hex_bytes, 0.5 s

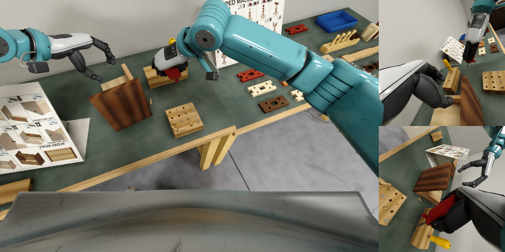R -53 378 401, 4 87 49, -99 8 -6, 36, tips 14 21 124, 23 71 126, 4 74 126. L -247 344 373, 27 96 9, -45 21 -87, 47, tips 15 -16 124, 21 -78 126, 4 -78 125. Base. Head 0 62. Camera 1409, 0 88 47, 100 0 0

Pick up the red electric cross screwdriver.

9497F47B97E354C600C75814800801800800800800800800800800800800800800823800800800800800800800800800800800800800800
